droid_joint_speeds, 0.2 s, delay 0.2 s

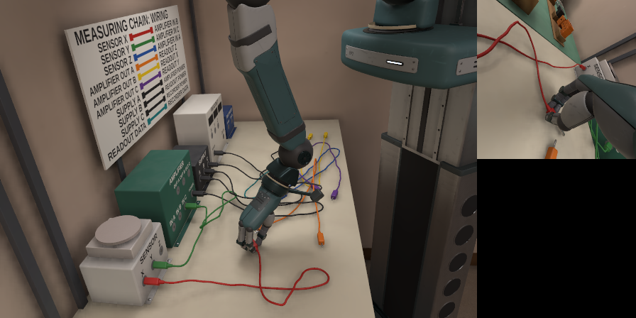R joints -2 81 119 -59 -19, 434 16 16, 7 -20 -98, 95 30 1, 7, tips 16 35 123, 24 58 125, 9 57 125. Torso joints 848. Base. Camera 659 647 567, -28 -85 -44, -93 35 -9

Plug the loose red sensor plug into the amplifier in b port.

[0.00, -0.01, 0.00, 0.00, 0.00, 1.00, -0.003, -0.023, 0.020, 0.004, 0.015, 0.006, 0.000, 0.010, 0.011, 0.000, 0.000, 0.000, 0.00]
